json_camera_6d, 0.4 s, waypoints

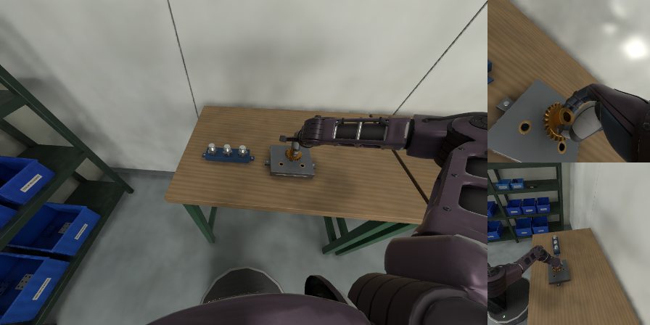R 198 -46 631, 0 63 78, 21 -76 61, 25, tips 13 21 104, 20 58 105, 5 58 105, -9 36 47, -18 35 43. Base. Head -8 51. Camera 552, 0 -63 -78
{"arm": {"position": [0.198, -0.046, 0.631], "rotation": [-0.978, -0.160, 0.131, 0.207, -0.762, 0.614], "gripper": 0.025, "thumb": [0.013, 0.021, 0.104], "index": [0.020, 0.058, 0.105], "middle": [0.005, 0.058, 0.105], "ring": [-0.009, 0.036, 0.047], "little": [-0.018, 0.035, 0.043]}, "base": [0.000, 0.000, 0.000], "head": [-0.138, 0.890]}

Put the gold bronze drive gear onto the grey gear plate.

{"arm": {"position": [0.198, -0.045, 0.633], "rotation": [-0.978, -0.161, 0.130, 0.207, -0.762, 0.613], "gripper": 0.010, "thumb": [0.014, 0.042, 0.097], "index": [0.018, 0.046, 0.102], "middle": [0.005, 0.048, 0.101], "ring": [-0.009, 0.036, 0.047], "little": [-0.018, 0.035, 0.043]}, "base": [0.000, 0.000, 0.000], "head": [-0.138, 0.890]}
